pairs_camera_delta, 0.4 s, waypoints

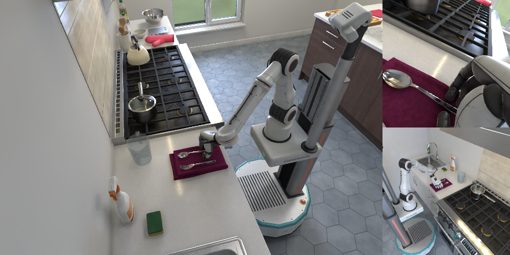R 65 143 1338, -19 75 63, -25 -66 71, 13, tips 25 42 154, 24 91 156, 9 62 105, -14 57 94, -30 55 85. Camera 1962, -6 -72 -69

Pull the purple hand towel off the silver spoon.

position x=+1 y=-2 z=-3 rotation rx=-0.4 ry=+0.3 rz=+0.5 grip=-7 thumb thumb_x=+0 thumb_y=+5 thumb_z=+0 index index_x=+1 index_y=-4 index_z=+0 middle middle_x=+0 middle_y=+0 middle_z=+0 ring ring_x=+0 ring_y=+0 ring_z=+0 little little_x=+0 little_y=+0 little_z=+0
